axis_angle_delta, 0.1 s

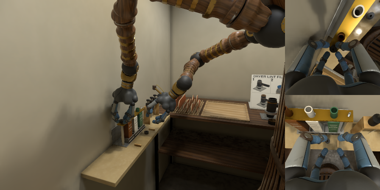R 610 -72 111, 65 2 -76, -51 -73 -46, 54, tips 0 -37 178, 37 0 179, 0 37 179, -37 0 179. L 711 129 160, 24 0 -97, -27 -96 -7, 34, tips 0 27 179, 27 0 179, 0 -26 179, -27 0 179. Base. Camera 201 961 552, 40 -88 -27, -91 -41 -4

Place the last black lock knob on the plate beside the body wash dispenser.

right position: 0.6 1.8 -1.8; rotation: 0.17 -0.82 -0.55 2.3; gripper: 5.4; thumb: 0.0 0.0 0.0; index: 0.0 0.0 0.0; middle: 0.0 0.0 0.0; ring: 0.0 0.0 0.0
left position: 0.0 0.0 0.0; gripper: 3.3; thumb: 0.0 0.0 0.0; index: 0.0 0.0 -0.1; middle: 0.0 0.0 0.0; ring: 0.0 0.0 -0.1
base: 0.0 0.0 0.0
